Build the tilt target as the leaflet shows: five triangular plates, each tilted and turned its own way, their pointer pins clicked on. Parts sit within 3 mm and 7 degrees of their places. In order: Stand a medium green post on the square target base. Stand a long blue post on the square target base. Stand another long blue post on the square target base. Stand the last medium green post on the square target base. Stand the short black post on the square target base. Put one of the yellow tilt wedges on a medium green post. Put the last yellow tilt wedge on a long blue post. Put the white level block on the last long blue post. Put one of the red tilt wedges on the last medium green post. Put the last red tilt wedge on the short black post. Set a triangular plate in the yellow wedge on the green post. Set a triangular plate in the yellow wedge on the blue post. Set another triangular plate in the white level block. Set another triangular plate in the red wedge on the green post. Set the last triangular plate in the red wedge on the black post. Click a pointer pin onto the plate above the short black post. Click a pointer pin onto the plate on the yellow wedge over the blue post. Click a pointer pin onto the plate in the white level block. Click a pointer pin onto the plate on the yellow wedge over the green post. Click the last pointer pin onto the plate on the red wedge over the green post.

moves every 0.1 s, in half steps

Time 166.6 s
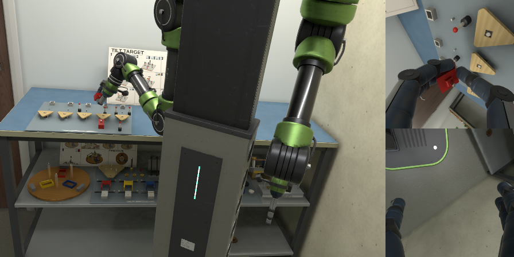C525 R598688499507598519535479591126t500425646i512574647m488574647e571600430 L411638602448565555495562422010t500517645i512497645m488483647e493623525

L600480547542496479500
L601480546541498474500
L601480546538500470500
L601480546534502465500
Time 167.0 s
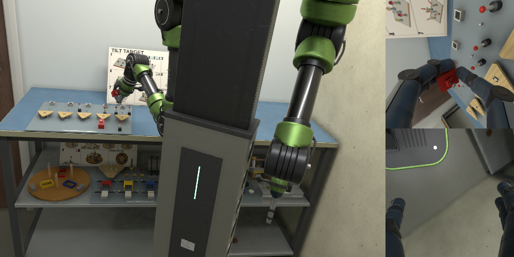C525 R598688499507598519535479591126t500425646i512574647m488574647e571600430 L427634610453557567505578437010t500517645i512497645m488483647e497623518

L601482546529502462500
L601482543526504460500
L601484543522504457500
L602484541517504454500
